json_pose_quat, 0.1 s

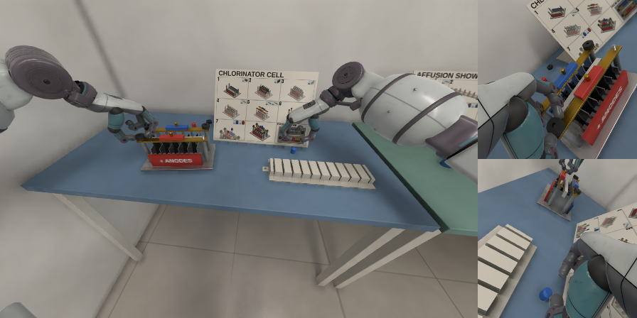R 834 15 56, 1 0 -100, -20 98 0, 19, tips 25 31 133, 25 86 135, 9 54 93. L 560 514 113, 0 -1 -100, -100 9 0, 5, tips 11 -39 133, 38 -75 136, 9 -55 88. Camera 257 31 414, 71 28 -65, 37 -93 0
{"right": {"position": [0.834, 0.015, 0.056], "rotation": [0.003, -0.102, 0.995, -0.002], "gripper": 0.019, "thumb": [0.025, 0.031, 0.133], "index": [0.025, 0.086, 0.135], "middle": [0.009, 0.054, 0.093]}, "left": {"position": [0.560, 0.514, 0.113], "rotation": [0.002, 0.674, -0.739, 0.002], "gripper": 0.005, "thumb": [0.011, -0.039, 0.133], "index": [0.038, -0.075, 0.136], "middle": [0.009, -0.055, 0.088]}}

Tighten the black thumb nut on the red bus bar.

{"right": {"middle": [0.009, 0.055, 0.092]}, "left": {"position": [0.561, 0.515, 0.113], "gripper": 0.002, "thumb": [0.008, -0.040, 0.133], "index": [0.041, -0.074, 0.136], "middle": [0.009, -0.055, 0.087]}}
